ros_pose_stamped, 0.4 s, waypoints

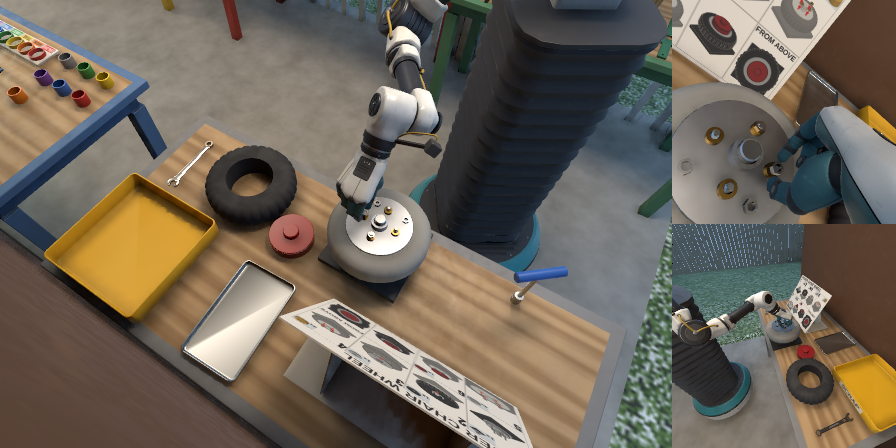R 441 -484 137, 0 0 -100, 86 -52 0, 9, tips 15 30 124, 15 64 125, 6 44 74, -10 40 66, -21 39 60. Base. Camera 921 -519 887, -51 -3 -86, -3 100 -1
pose: {position: {x: 0.4407, y: -0.4845, z: 0.1365}, orientation: {x: -0.871, y: -0.491, z: -0.001, w: 0.000}}
gripper: {position: 0.0090}
thumb: {thumb_x: 0.0148, thumb_y: 0.0300, thumb_z: 0.1240}
index: {index_x: 0.0151, index_y: 0.0643, index_z: 0.1251}
middle: {middle_x: 0.0063, middle_y: 0.0438, middle_z: 0.0739}
ring: {ring_x: -0.0100, ring_y: 0.0404, ring_z: 0.0660}
little: {little_x: -0.0214, little_y: 0.0388, little_z: 0.0596}
base: {forward: 0.0000, left: 0.0000, turn_left: 0.000}

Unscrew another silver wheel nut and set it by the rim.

pose: {position: {x: 0.4419, y: -0.4827, z: 0.1367}, orientation: {x: -0.871, y: -0.492, z: -0.001, w: 0.001}}
gripper: {position: 0.0094}
thumb: {thumb_x: 0.0150, thumb_y: 0.0292, thumb_z: 0.1246}
index: {index_x: 0.0151, index_y: 0.0641, index_z: 0.1255}
middle: {middle_x: 0.0057, middle_y: 0.0438, middle_z: 0.0735}
ring: {ring_x: -0.0101, ring_y: 0.0406, ring_z: 0.0660}
little: {little_x: -0.0212, little_y: 0.0388, little_z: 0.0596}
